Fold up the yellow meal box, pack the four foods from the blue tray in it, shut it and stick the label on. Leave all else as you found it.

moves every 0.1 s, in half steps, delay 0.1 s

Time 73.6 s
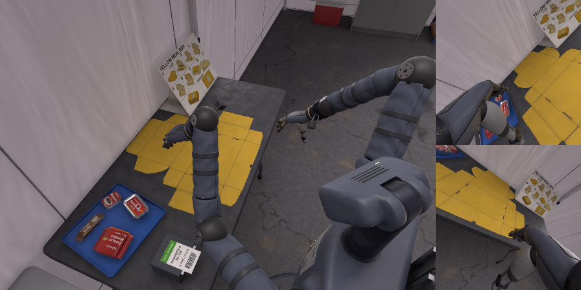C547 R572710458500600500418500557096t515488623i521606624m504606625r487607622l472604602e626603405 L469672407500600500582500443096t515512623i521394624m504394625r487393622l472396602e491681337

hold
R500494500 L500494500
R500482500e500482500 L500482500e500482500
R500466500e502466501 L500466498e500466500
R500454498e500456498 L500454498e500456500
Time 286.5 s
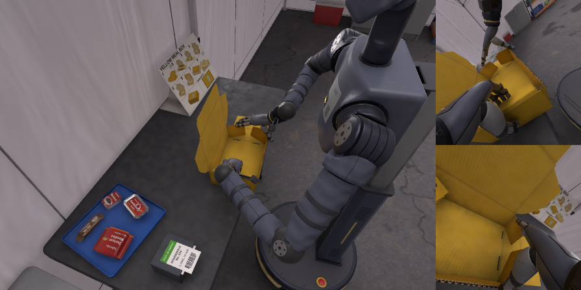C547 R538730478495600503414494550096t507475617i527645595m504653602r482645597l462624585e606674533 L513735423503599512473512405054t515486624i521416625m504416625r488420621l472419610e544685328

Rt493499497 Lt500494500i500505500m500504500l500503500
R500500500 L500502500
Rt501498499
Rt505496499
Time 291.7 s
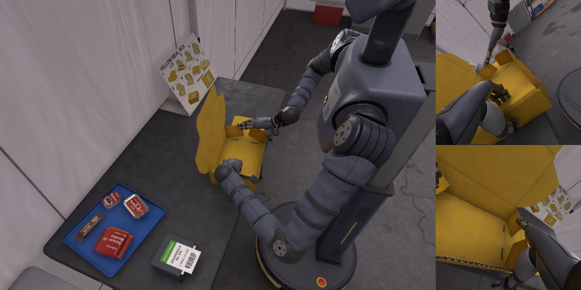C547 R541735477493600504414492550096t496490620i527645595m512660593r482645597l462624585e609676531 L513735423503599512473512404051t515485624i521419626m504419625r488420621l472423610e544685328

Rm489501499
Rm489500500
Rm489497504
Rm496495507
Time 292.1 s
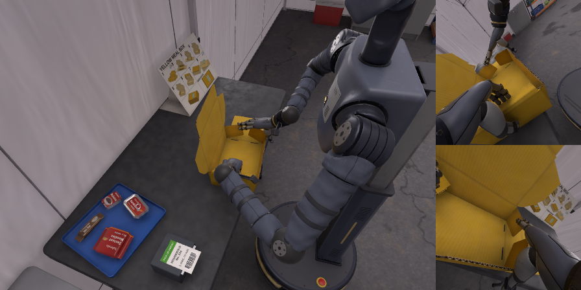C547 R541735477494600504414493550096t496490620i527645595m503661591r482645597l462624585e608675531 L513735423503599512473512404051t515485624i521419626m504419625r488420621l472423610e544685328

Rm503492511
Rm510491512
Rt498491496m511490512
Rt497484492m511490511
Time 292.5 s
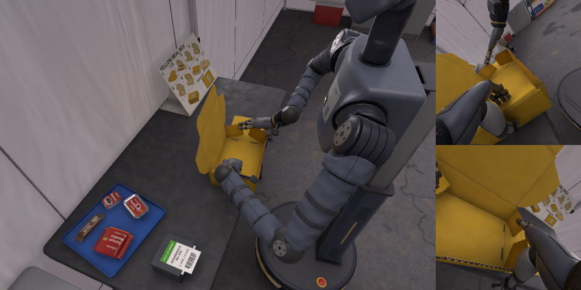C547 R541734477493600504414492550096t496490620i527645595m501658597r482645597l462624585e608675532 L513735423503599512473512404051t515485624i521419626m504419625r488420621l472423610e544685328

Rm510489511
Rm507489511
Rm501489510
Rm493493508
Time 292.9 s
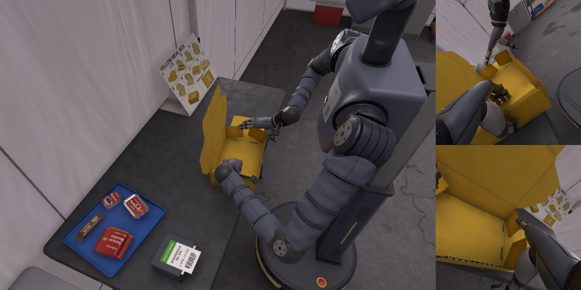C547 R541734477492600504414491550096t493475613i527645595m512650605r482645597l462624585e609676531 L513735423502599512473512404051t515485624i521419626m504419625r488420621l472423610e544685328

R500504500m489498502
Rm489502498
Rm489505493
Rm494507490
